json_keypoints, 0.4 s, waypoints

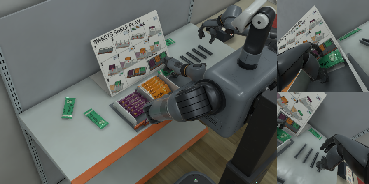R 469 -374 154, 0 0 -100, 100 0 0, 42, tips 17 17 124, 26 76 125, 6 76 125, -13 40 67. L 510 -147 26, 47 0 -88, -87 -16 -46, 25, tips 17 -19 108, 26 -74 109, 6 -45 64, -14 -43 56. Base. Camera -307 838 1194, 50 -47 -73, -66 -75 3
{"right": {"points": [469.1, -373.9, 274.3, 438.1, -374.0, 154.2, 500.3, -374.3, 154.3], "thumb": [16.7, 17.2, 123.7], "index": [26.2, 76.1, 125.0], "middle": [5.6, 75.6, 124.6], "ring": [-13.1, 39.9, 66.8]}, "left": {"points": [453.6, -147.0, 132.0, 490.3, -150.7, 15.7, 529.2, -143.8, 36.2], "thumb": [16.7, -18.7, 107.9], "index": [26.5, -74.0, 109.1], "middle": [5.6, -45.3, 63.7], "ring": [-13.6, -43.0, 56.1]}, "base": [0.0, 0.0, 0.000]}

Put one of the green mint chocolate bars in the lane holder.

{"right": {"points": [469.1, -373.7, 274.4, 438.0, -373.8, 154.3, 500.4, -374.1, 154.4], "thumb": [16.8, 17.2, 123.7], "index": [26.7, 76.1, 125.0], "middle": [5.6, 75.3, 124.5], "ring": [-13.3, 39.9, 66.2]}, "left": {"points": [450.9, -147.1, 132.1, 484.2, -151.4, 14.0, 529.8, -143.3, 38.1], "thumb": [16.8, -13.0, 109.9], "index": [26.5, -79.9, 111.1], "middle": [5.6, -44.3, 68.2], "ring": [-13.6, -41.0, 60.1]}}
